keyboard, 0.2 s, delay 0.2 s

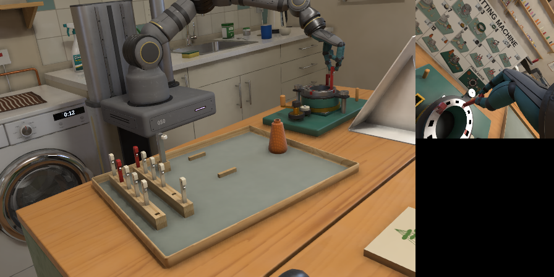R 354 241 1122, 2 100 -4, 66 -4 -75, 2, tips 13 29 104, 13 48 106, 6 37 54. Base. Camera 1264, -3 36 93, 100 9 0

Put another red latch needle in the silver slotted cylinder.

> a1 f11 x2
